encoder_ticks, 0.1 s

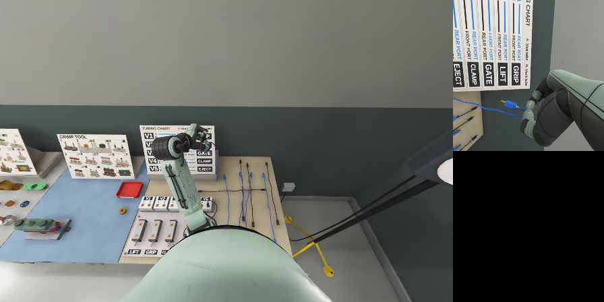R joints -28 22 129 -41 -101 -42, 600 81 396, 31 -70 -65, 91 41 0, 0, tips 23 46 129, 25 62 132, 8 54 75, -13 52 67. Torso joints 705. Base. Head 0 49. Camera 108 0 903, 66 0 -75, 0 -100 0
1734,2299,3521,1582,904,1576,0,23,46,129,25,62,132,8,54,75,-13,52,67,705,0,0,2048,2049,2603

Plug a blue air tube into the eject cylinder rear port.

1735,2300,3521,1582,903,1575,0,24,58,123,27,50,124,8,54,75,-13,52,67,705,0,0,2048,2050,2603
